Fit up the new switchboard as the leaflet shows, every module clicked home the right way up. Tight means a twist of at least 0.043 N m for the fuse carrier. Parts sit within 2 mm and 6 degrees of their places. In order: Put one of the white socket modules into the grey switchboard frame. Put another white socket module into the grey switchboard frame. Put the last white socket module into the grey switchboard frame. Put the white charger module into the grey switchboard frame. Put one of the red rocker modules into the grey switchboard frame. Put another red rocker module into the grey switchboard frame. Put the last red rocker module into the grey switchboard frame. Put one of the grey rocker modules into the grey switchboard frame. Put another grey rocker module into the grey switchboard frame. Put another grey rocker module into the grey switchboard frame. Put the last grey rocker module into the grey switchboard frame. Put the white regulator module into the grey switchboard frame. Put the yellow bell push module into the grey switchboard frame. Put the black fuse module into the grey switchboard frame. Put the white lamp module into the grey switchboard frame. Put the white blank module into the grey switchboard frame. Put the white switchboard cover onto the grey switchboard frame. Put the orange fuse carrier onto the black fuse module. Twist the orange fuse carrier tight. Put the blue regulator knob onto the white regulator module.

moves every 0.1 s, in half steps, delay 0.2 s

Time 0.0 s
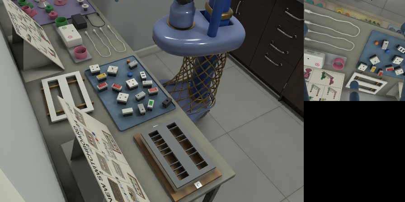C547 R487658567500600500530500404142t500418647i571541647m429541647e562582594

hold
B500502500
B500506502
B499511504
B499516505
B498521506
B498526508
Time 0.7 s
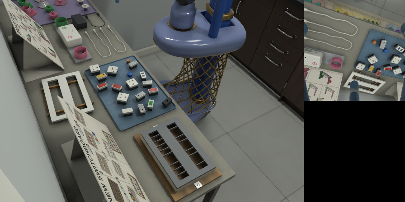C547 R488658563500600500530500405142t500418647i571541647m429541647e563582592

B498531509
B497536511
B497540512
B497542512
B497544513
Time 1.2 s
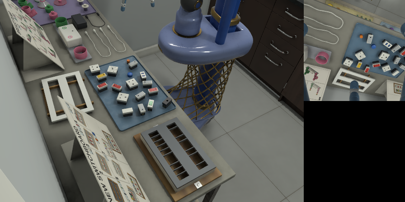C547 R496658544500600500534500406142t500418647i571541647m429541647e569582577

B496547514
B496549515
B496549515
B496549515
B496549515
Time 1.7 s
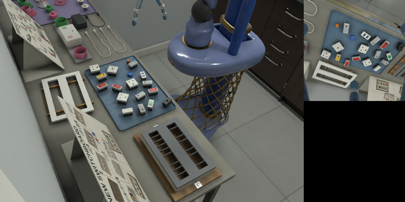C547 R508658516500600500539500408142t500418647i571541647m429541647e579582553

B496549514
B497547514
B497544513
B497541512
B497538512
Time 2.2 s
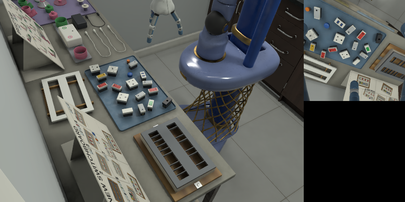C547 R523658488500600500544500410142t500418647i571541647m429541647e592582528

B497534510
B498530509
B498525508
B498520506
B499515504
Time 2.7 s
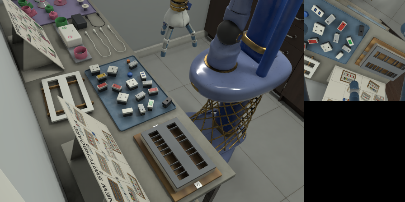C547 R535658468500600500547500412142t500418647i571541647m429541647e602582511

B500510503
hold
hold
hold
hold
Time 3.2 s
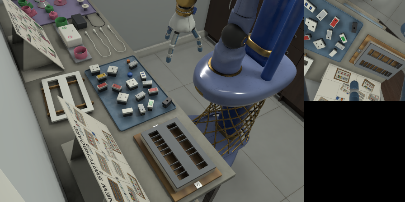C547 R538658462500600500548500413142t500418647i571541647m429541647e606582504

R494502481499504503500
R488506462495508504500
R485510448493510505500
R482510442494510507500
R480512437492512508500
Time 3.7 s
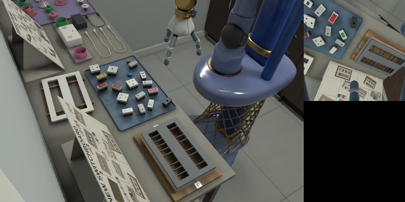C547 R536659456498600498545499411142t500418647i571541647m429541647e604582503

R478512431490514508500
R477512425491514510500
R476516423491516510500
R476518421489516509500
R472516418487516510500
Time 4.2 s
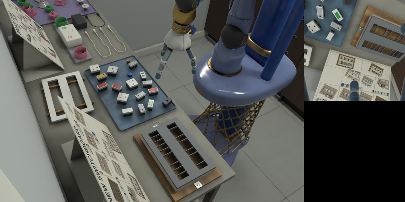C547 R530662437490599492533496406142t500418647i571541647m429541647e597582495

R473516420489516511500
R476516421489516511500
R478512422489516511500
R481508423489516511500
R481510423489516511500
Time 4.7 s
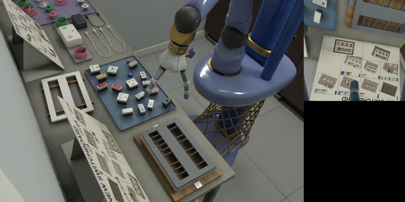C547 R522667415480597486519490402142t500418647i571541647m429541647e588585483

R480514426490514508500
R480514432490512508500
R482512441491512510500
R485508450492510508500
R489506459493508505500
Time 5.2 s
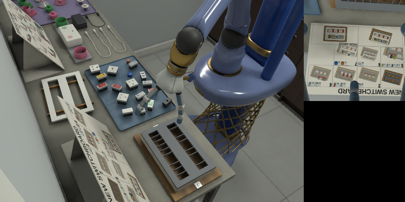C547 R517670394470594482506483402142t500418647i571541647m429541647e582589471

R493502477
R497500493499502503500
hold
hold
R516512506502500495500
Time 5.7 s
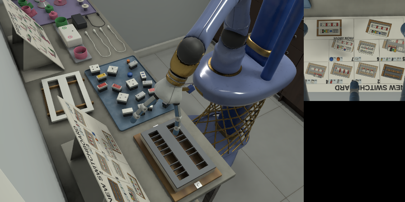C547 R514672387466592481501480402142t500418647i571541647m429541647e580593464

R531524511504500490500
R540532513508500488500
R547538515509498485500
R555542516510498483500
R557544517509500481500
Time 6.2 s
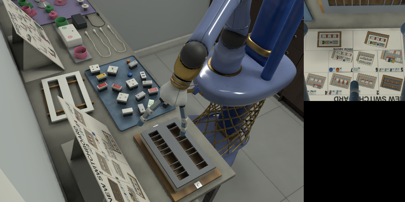C547 R522678389472595485500484401142t500418647i571541647m429541647e581592464

R557546517511500480500
R555546518511500480500
R553544517509500481500
R549538514508500484500
R543532510509500485500
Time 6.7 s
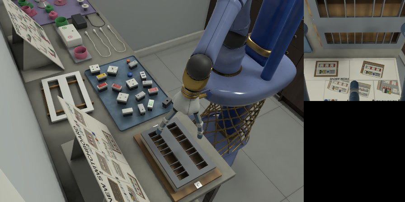C547 R538690394490599494499494400142t500418647i571541647m429541647e580593463

R536528509508500488500
R520516507
hold
hold
hold
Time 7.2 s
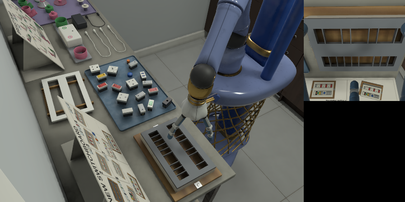C547 R547697397499600500498500400142t500418647i571541647m429541647e579595461

R491500515499496498500
R481498532499494498500
R474498541500492500500
R471500545500492500500
R468502548500492500500
R463502552502490499500
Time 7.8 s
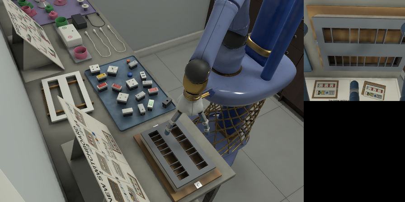C547 R544697403500600499502499400142t500418647i571541647m429541647e579593464

R462500555502488499500
R462500559500488500500
R460504565501488502500
R457506568501488502500
R455504569502488499500
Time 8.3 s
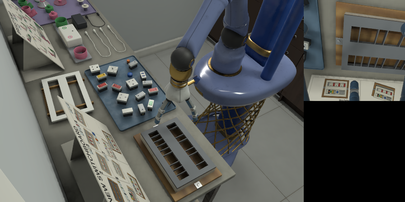C547 R534698418501600499513499401142t500418647i571541647m429541647e577591472

R453502570502488499500
R451500570500486500500
R451498570500486500500
R454500571501486502500
R456502571501488502500
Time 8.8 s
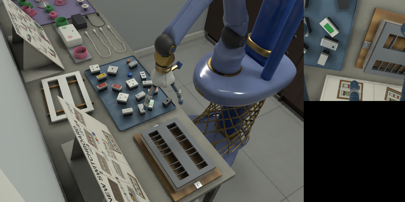C547 R521699437501600499525499403142t500418647i571541647m429541647e574589479

R456502571502488499500
R455502569502488499500
R455500564500488500500e485504511
R458498561500488500500
R459498558501488502500
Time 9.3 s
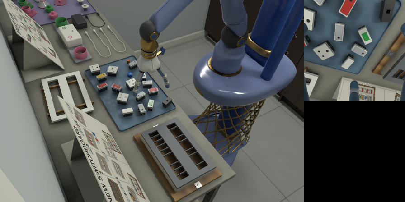C547 R509699457501600499537499407142t500418647i571541647m429541647e569590485

R462500555501490502500
R465500551503492501500
R469500545502492499500
R473500539500492500500
R477502533501494502500
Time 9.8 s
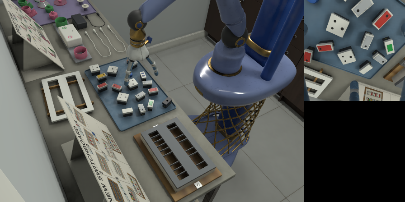C547 R498699473501600500547499412142t500418647i571541647m429541647e564592488

R486500519
hold
R501500502500500500500
hold
hold
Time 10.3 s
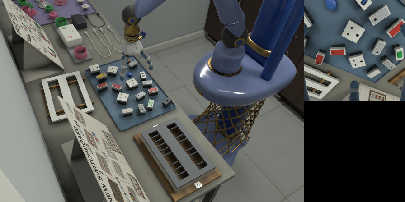C547 R493699480501600500551500414142t500418647i571541647m429541647e561593491

R500510500t500503500i498499500m502499500
R498520501t500508500i493496500m507496500
R498528501t500512500i490494500m510494500
R501534502t500511500i490495500m510495500
R501538502t500508500i491495500m509495500
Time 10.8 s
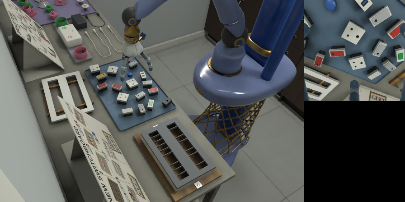C547 R493701480501600500551499414141t500422647i568539647m432539647e559594491

R499540503t500506500i491495500m509495500
R499540503t500505500i491494500m509494500
R499540503t500505500i491495500m509495500
R500538500501500502500t500506500i491495500m509495500
R500536500t500507500i490495500m510495500
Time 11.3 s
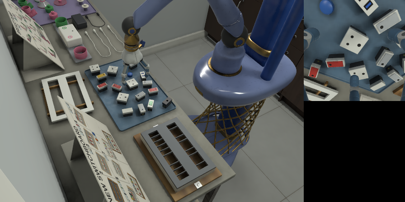C547 R493712481501600500551499414109t500436647i553531647m447531647e554598490

R498530501t500508500i496498500m504498500
R499522503t500509500i496498500m504498500
R501518502t500509500i498498501m503498500
Rt500499500i497497501m504497499
Rt500512498i489492498m520488496
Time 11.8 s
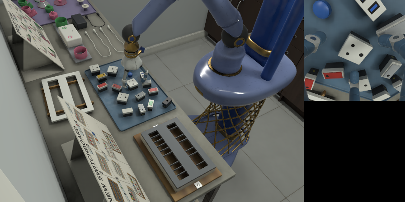C547 R492720481501600500551500414084t500446647i539524645m457525647e549601489

Rt500523495i472483490m531482490
Rt500501500i505503501m497502501
Rt500497501i511507503m490507503
Rt500488502i517513503m483513503
Ri510507501m491506501
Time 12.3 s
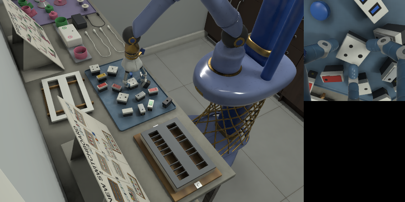C547 R493722481500600500551500414047t500465644i527513643m473513644e549601489

Ri504503500m496502500
Ri500500499
Ri499499500
hold
hold
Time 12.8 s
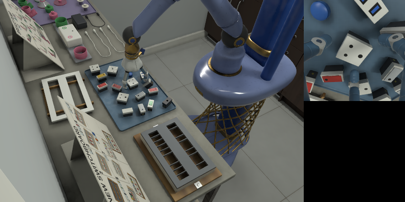C547 R493722481500600500551500414079t500453646i541524647m459524647e549601489

hold
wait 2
R500498500
R502496499
R504496498
R504496500
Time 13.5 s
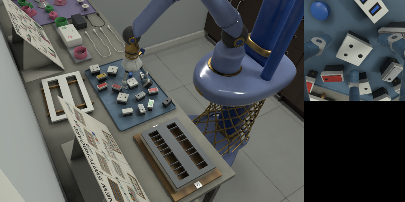C547 R493722481500600500551500414078t500453646i541523647m459524647e549601489

R504496500
hold
R502496499
R502494499
R503494501
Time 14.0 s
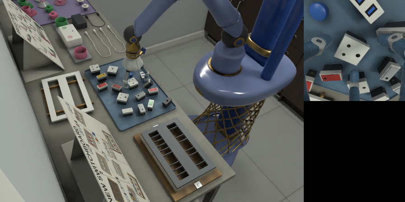C547 R494721481500600500551500414078t500453646i541523647m459524647e550600489

R503496501
R503496501
R502496499
R500496500
R500498500
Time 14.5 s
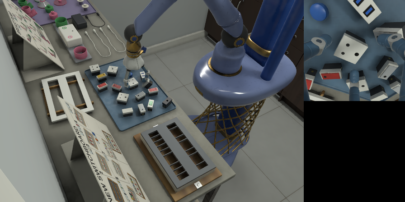C547 R494719481500600500551500414078t500453646i541523647m459524647e551600490

hold
hold
R503500501
R503498501
R504498500
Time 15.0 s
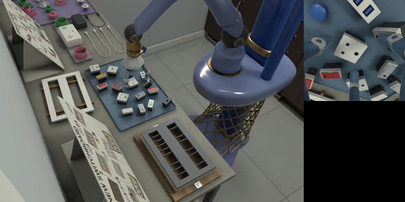C547 R494719481500600500551500414078t500453646i541523647m459524647e552599490

R506498500
hold
R504498498
R504498498
R504498500
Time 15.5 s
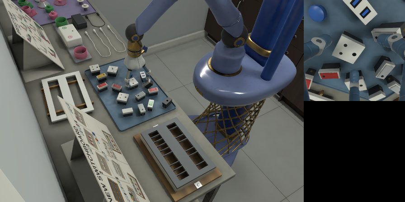C547 R496719481500600500551500414078t500453646i541523647m459524647e552599490

R504498500
R504496500
hold
R502498499
R502500499
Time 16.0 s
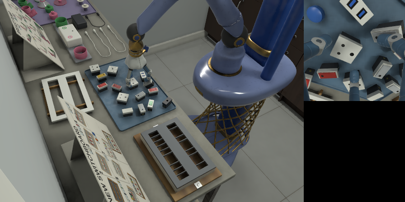C547 R497718481500600500551500414078t500453646i541523647m459524647e553598490

hold
hold
R493500505500498500500
R486500508498496501500
R483502507
R483506505
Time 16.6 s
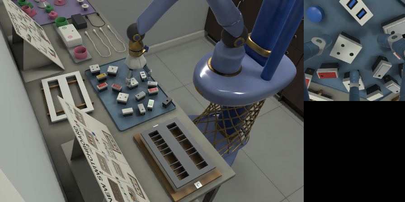C547 R496718481500600500551500414078t500453646i541523647m459524647e553598490

R486510504
R491512504
R496512502
R498510501
R500506500
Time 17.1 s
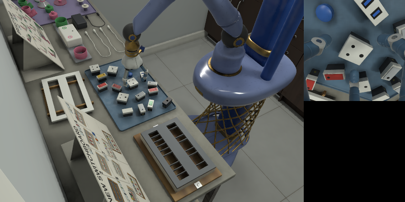C547 R493720483500600499552499415078t500453646i541523647m459524647e550600491

hold
hold
R500500500t500503500i497499500m503499500
Rt500505500i496498500m504497500
Ri496498500m504497500
Rt500505500i496497500m505497500
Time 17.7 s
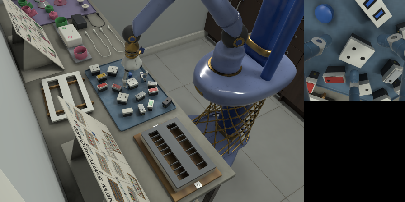C547 R492722483500600499552499415076t500454646i540523647m460523647e549601491

Rt500505500i496497500m505497500
Rt500505500i496497500m505498500
Rt500505500i495497500m505497500
Rt500505500i495498500m505497500
Rt500505500i495498500m505497500
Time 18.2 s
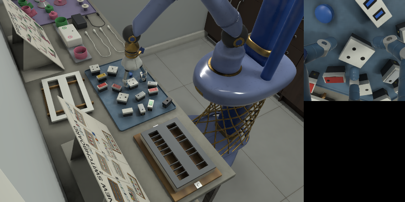C547 R492722483500600499552499415061t500462647i534519647m466519647e549601491

Rt500505500i495497500m505497500
Rt500505500i495497500m506497500
Rt500505500i499500499m501500499
Rt500505500i500500499
Rt500505500
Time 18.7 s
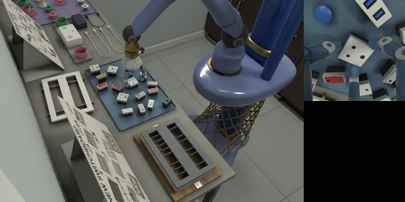C547 R492722483500600499552499415048t500470646i529516647m471516648e549601491

Rt500505500
Rt500505500
Rt500502499i496498499m504498499
Rt500503498i491496498m509495498
Rt500505497i488494496m511493496
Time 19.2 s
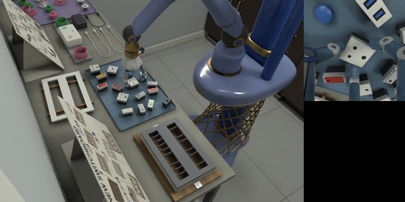C547 R492722483500600499552499415045t500476647i530517646m471517646e549601491

Ri490495497m510494497
Rm510496497
hold
hold
R500484500t500508497i486494495m515494495
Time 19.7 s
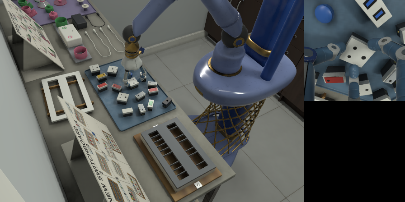C547 R492722483500600499552499415042t500477646i528515646m472515646e549601491

R502466499t500510496i484493494m517493494
R504448494500502500500i483493494m517492494
R507438486500506500500
R521442467500516500500
R536454446500526500500
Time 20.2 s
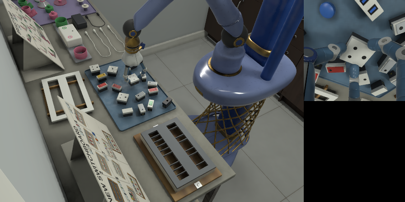C547 R493713482500600499551500414040t500478645i528515646m473515646e553598491

R543468432502530499500
R543476428499532498500
R545484427499534498500
R547488426499532498500
R548490423499532498500m517493493
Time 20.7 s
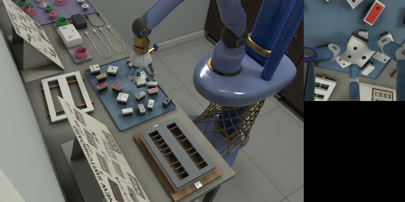C547 R503703465499600500527500404040t500478645i528515646m473515646e565592486

R547490426500534500500
R546492429500534500500
R547494430499532498500
R546496429497532499500
R548498428498532501500
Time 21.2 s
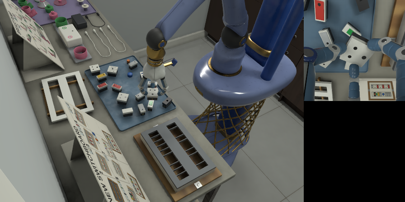C547 R516701444499600500495500400040t500478645i528515646m473515646e572590479

R550498427500534500500
R549500425499534498500t500507498i491494497m509494497e519506464
R547500426499532498500t500505499i496496499
R487498521500492500500t500494505i507503506m492503507
Rt500495505i506503506m493503507
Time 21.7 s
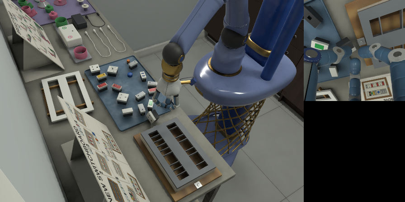C547 R529700424500600500464500407009t500488641i512508640m490507640e577591471

Rt500496504i505503505m495503505
R503500497t500502501i499500502m501500502
Rt500504501i497498501m503498501
Rt500504500i496498500m503498500
Rt500505500i496497500m504497500
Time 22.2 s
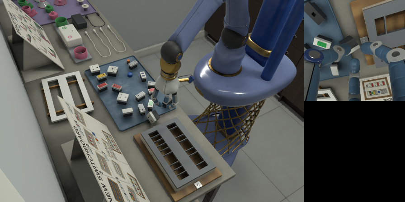C547 R527700428499600500470500405019t500485646i516510646m484509646e577590472

Rt500505500i495497500m505497500
Rt500505500
Rt500505500i495497500m505497500
R500500500t500494500i501501500m498501500
Rt500487500i507504500m493504500
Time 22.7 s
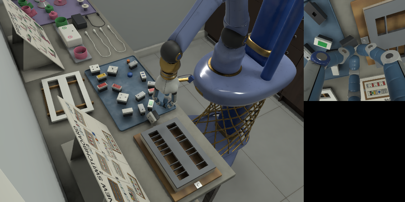C547 R526700428499600500470500405005t500492647i511506647m490506647e577590472

Rt500482500i513507500m487507500
Rt500481500i516509500m484509500
Rt500482500i517510500m483510500
Rt500482500i517510500m483510500
Rt500482500i517510500m483510500
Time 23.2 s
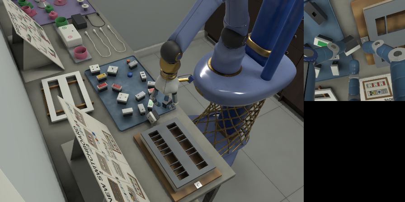C547 R526700428499600500470500405036t500473647i522513647m478513647e577590472

Rt500482500i517510500m483510500
Rt500482500i517510500m483510500
Rt500482500i517510500m483510500
Rt500482499i516509499m484510499
Rt500485500i516509499m484509499
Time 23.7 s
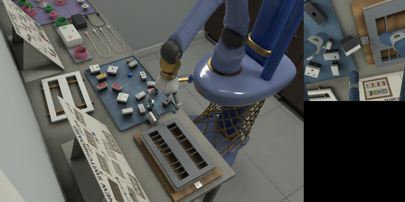C547 R526700428499600500470500405093t500445647i547527647m453527647e577590472

Rt500484500i516509499m484509499
Rt500487500i512507500m488507500
hold
Rt500496500m498501500
hold
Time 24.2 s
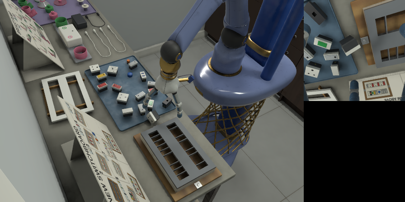C547 R526700428499600500470500405142t500420647i570541646m429541647e577590472

hold
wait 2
R490500506500498500500t500503500i497498500m503498500
R478500516t500508500i493496500m507496500
R465500525500498500500t500511500i490494500m510494500
R457500531t500510500i491495500m510494500
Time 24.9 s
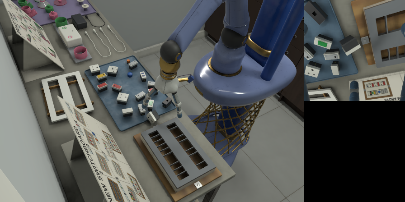C547 R526700429499600500470500404142t500419647i570541647m430541647e577590472

R446502536500496500500t500508499i491495499m510495499
R441504540t500506500i491495500m510495500
R439506541500496500500t500505500i491495500m510494500
R441510540t500506500i490494500m511494500
R440510538501496502500t500507500i490494500m510494500
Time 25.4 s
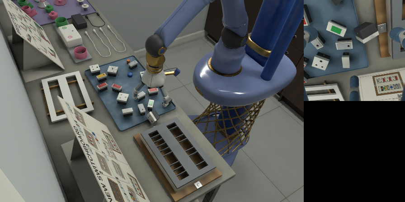C547 R513701438500600500473500404114t500433647i556532647m445532647e570592474

R440510538t500508500i490494500m510494500
R443514539498498501500t500509500i490494500m510494500
R444518541498496501500t500509500i491495500m504497500
R445524538501496502500t500509500i496498500m504497500
R447530533501498502500t500508500i497498500
